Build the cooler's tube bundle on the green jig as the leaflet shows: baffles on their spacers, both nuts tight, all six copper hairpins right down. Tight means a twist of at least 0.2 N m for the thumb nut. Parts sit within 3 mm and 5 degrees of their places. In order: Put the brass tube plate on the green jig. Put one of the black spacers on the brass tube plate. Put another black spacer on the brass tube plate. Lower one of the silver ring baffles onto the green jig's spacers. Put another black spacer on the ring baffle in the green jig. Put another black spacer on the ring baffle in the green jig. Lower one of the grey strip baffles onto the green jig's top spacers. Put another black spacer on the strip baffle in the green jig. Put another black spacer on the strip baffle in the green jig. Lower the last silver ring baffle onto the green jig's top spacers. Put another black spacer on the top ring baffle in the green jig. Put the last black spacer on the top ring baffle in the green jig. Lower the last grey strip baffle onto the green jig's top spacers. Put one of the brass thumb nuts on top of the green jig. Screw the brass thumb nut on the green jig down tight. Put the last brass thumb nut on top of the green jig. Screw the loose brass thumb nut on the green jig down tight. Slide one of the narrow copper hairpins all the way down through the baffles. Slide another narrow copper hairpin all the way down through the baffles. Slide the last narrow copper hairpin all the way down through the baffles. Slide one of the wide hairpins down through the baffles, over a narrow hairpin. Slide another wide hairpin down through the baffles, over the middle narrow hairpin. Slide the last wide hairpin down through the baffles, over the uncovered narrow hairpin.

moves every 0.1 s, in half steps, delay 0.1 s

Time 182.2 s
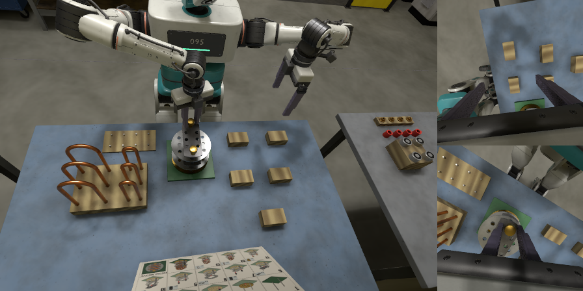C557 R497677385501600500574499567035e424596391 L579654403500600500514500401127e628613453

R500500500500386500500e497526486
R500500500498386500500
R500500500498386500500
R500502500500386500500e499524490
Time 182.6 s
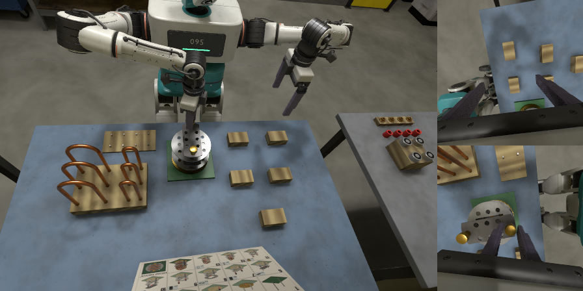C557 R497677385500600500498500600035e422603388 L579654403500600500514500401127e628613453

R500502500500386500500
R500500500500386500500
R498500500500386500500e501522492
R500500500500386500500
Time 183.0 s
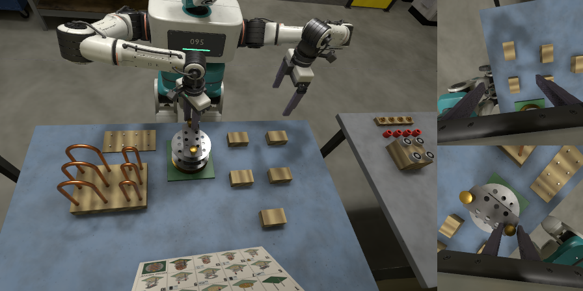C557 R497677385500600501422500563035e422608386 L579654403500600500514500401127e628613453

R500500500498384500500
R500500500498384500500e500520494
R500500500500386500500
R500500500500386500500e504518494
